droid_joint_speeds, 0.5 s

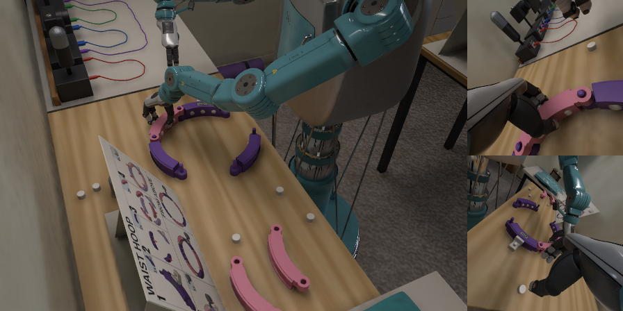R joints 19 44 -11 97 80 -86 -65, 411 -300 126, 0 -1 -100, 17 98 -1, 53, tips 15 13 125, 21 80 125, 4 81 126. L joints 58 -6 -85 55 35 -47 34, 491 -120 33, -4 4 -100, -77 64 6, 27, tips 15 -23 124, 22 -65 125, 4 -65 125. Torso joints 355. Base. Camera 555 922 897, -20 -68 -70, -96 27 0

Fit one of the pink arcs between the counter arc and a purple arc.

[0.00, 0.00, 0.00, 0.00, 0.00, 0.00, 0.00, 0.45, 0.000, 0.000, 0.000, 0.000, 0.000, 0.000, 0.000, 0.000, 0.000, -0.01, -0.02, 0.00, -0.04, -0.01, 0.02, 0.00, 0.85, -0.008, 0.074, 0.028, 0.005, -0.044, 0.018, -0.002, -0.024, 0.010, 0.000, 0.000, 0.000, 0.000]
